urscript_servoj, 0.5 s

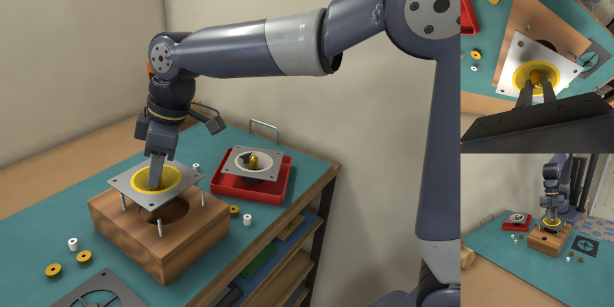R joints -17 25 77 10 65 -38, 529 180 149, 16 21 -96, -79 61 0, 21. Torso joints 430. Camera 67 421 511, 62 -58 -53, -68 -73 0
servoj([-0.2954, 0.4440, 1.3442, 0.1741, 1.1371, -0.6707])
rq_move(207)
set_torso([0.430])

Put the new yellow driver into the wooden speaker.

servoj([-0.3013, 0.4149, 1.4271, 0.1777, 1.0819, -0.6752])
rq_move(255)
